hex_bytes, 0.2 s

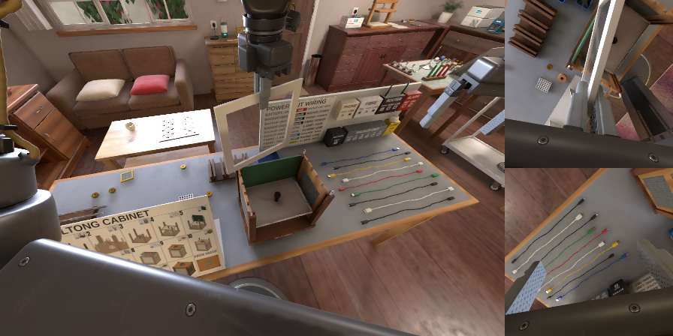R 450 221 309, 0 100 0, -98 0 21, 110. L 22 201 368, 1 100 2, 54 1 -84, 6. Base. Head 12 50. Camera 1454, 0 77 64, 100 0 0

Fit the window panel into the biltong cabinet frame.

80080080080080080000085AAB481F7F481BA49FEE800800800800800
